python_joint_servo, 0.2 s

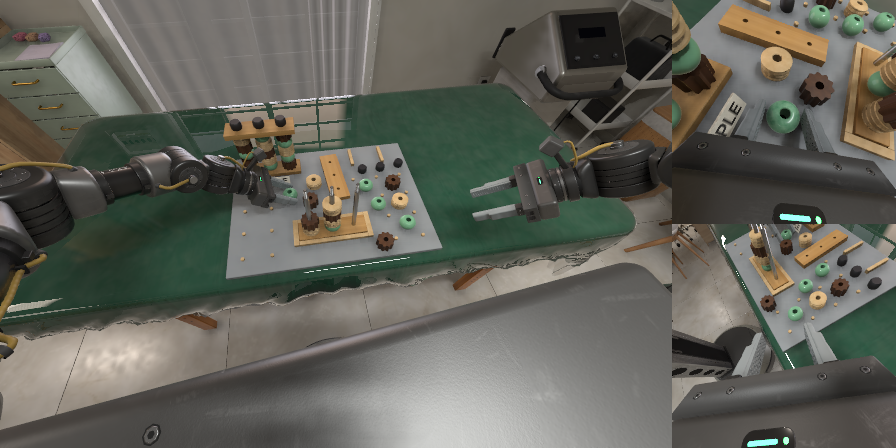R joints 101 102 -107 128 -46 24 -121, 357 -391 174, 33 69 -65, 90 -43 0, 54. L joints 78 21 -108 76 -21 18 -113, 604 2 32, 8 -76 -64, -100 -10 0, 50. Torso joints 681. Camera 118 -17 598, 52 -13 -84, -24 -97 0
right.servo_j([1.770, 1.779, -1.868, 2.230, -0.799, 0.422, -2.119])
right.gripper.move(0.054)
left.servo_j([1.369, 0.374, -1.890, 1.335, -0.364, 0.311, -1.980])
left.gripper.move(0.050)
torso.move(0.681)

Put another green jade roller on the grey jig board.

left.servo_j([1.369, 0.374, -1.890, 1.335, -0.364, 0.312, -1.979])
left.gripper.move(0.058)
